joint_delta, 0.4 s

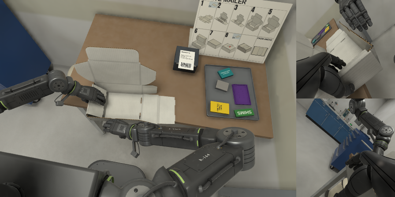R joints 65 53 -119 124 7 -10 42, 296 -46 850, 5 30 -95, 16 94 31, 81, tips 13 -7 104, 17 86 105, 3 86 105, -11 87 102, -24 85 87. L joints 36 44 -62 104 73 -56 -38, 421 91 845, 0 0 -100, -13 99 0, 50, tips 13 -24 104, 18 -86 105, 4 -87 105, -10 -82 101, -23 -79 90. Torso joints 782. Base. Camera 124 -215 1652, 41 6 -91, 17 -98 1

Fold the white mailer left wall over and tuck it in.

R506486501475508515503499t500501500m500500500l500501500 L500500500500499500501493t500497499i500502500m500504500r500502501l500500500 B500500500
